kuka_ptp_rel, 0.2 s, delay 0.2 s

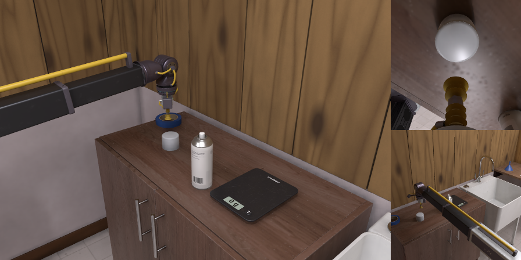R joints 57 95 229 218 0 -95 -57, 553 -774 984, 0 0 -100, 0 -100 0, 40. Torso joints 593. Camera -549 -760 1461, 90 -9 -43, -11 -99 -1

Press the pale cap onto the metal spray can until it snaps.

PTP_REL {A1 -0.18, A2 -1.24, A3 2.3, A4 2.3, A5 0.00, A6 1.24, A7 0.18}
